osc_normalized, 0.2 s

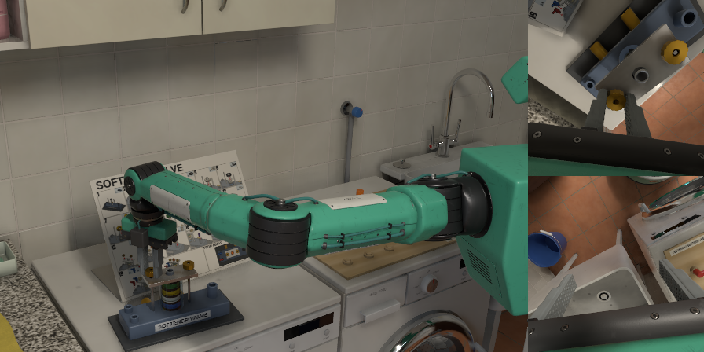R 461 -333 215, 0 0 -100, 0 100 0, 110. L 255 808 149, 2 0 -100, -64 -77 -1, 23. Base. Camera -1030 911 869, 90 -25 -37, -26 -97 2

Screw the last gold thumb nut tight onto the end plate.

[-0.001, 0.002, 0.001, 0.000, 0.000, 0.000, -1.00, -0.001, 0.003, -0.002, 0.005, 0.009, -0.660, 0.78, 0.000, 0.000, 0.000]
